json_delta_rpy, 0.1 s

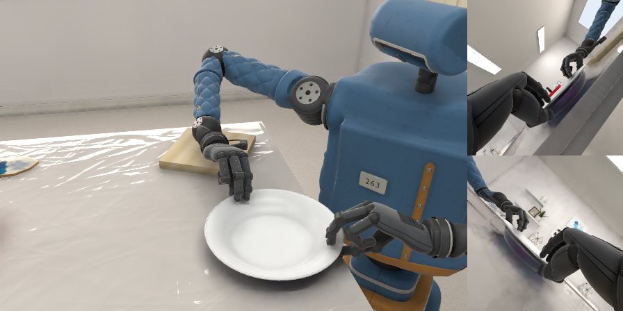R 437 -246 38, 52 55 -66, 32 59 74, 15, tips 17 32 123, 25 64 124, 6 64 124, -13 40 66. L 456 -24 38, 42 -65 -63, -16 63 -76, 16, tips 17 -32 123, 25 -64 125, 6 -64 124, -13 -40 67. Camera 982 119 499, -72 -50 -49, -57 82 0

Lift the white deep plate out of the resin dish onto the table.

{"right": {"position": {"x": 0.1, "y": 0.0, "z": 0.6}, "grip": 0.07, "thumb": {"thumb_x": -0.4, "thumb_y": -2.8, "thumb_z": 1.4}, "middle": {"middle_x": 0.0, "middle_y": 1.0, "middle_z": 0.4}}, "left": {"position": {"x": -0.1, "y": -0.5, "z": -0.6}, "grip": 0.08, "thumb": {"thumb_x": -0.9, "thumb_y": 2.3, "thumb_z": 1.2}}}
